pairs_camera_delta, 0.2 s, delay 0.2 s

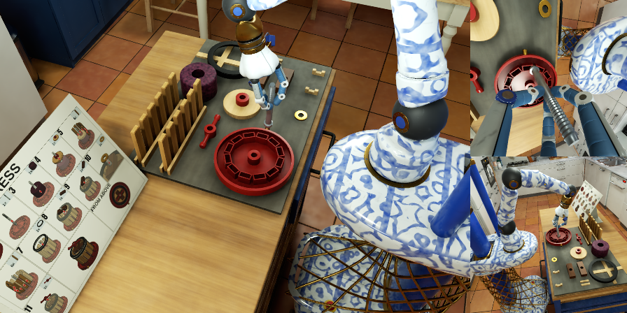R 86 -133 1047, 30 73 62, 57 38 -73, 10, tips 0 -16 145, 10 6 146, -10 5 145. Base. Camera 938, 0 -62 -79

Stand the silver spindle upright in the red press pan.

position x=-33 y=+51 z=-24 rotation rx=-7.0 ry=-20.3 rz=-24.5 grip=+5 thumb thumb_x=+0 thumb_y=+17 thumb_z=-9 index index_x=-32 index_y=-14 index_z=-26 middle middle_x=+31 middle_y=-12 middle_z=-24 | base forward=+0 left=+0 turn_left=+0.0
